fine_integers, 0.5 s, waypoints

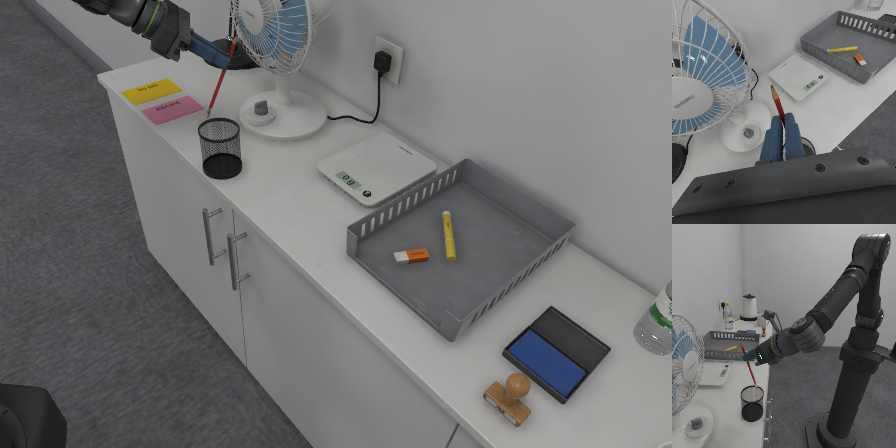R 170 688 244, 79 22 -57, 27 -96 0, 6. Camera 393 -174 679, 1 73 -69, 100 6 7
16965,68833,24407,-26564,-3607,-13866,622

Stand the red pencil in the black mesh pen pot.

16972,68821,18369,-26584,-3616,-13844,0
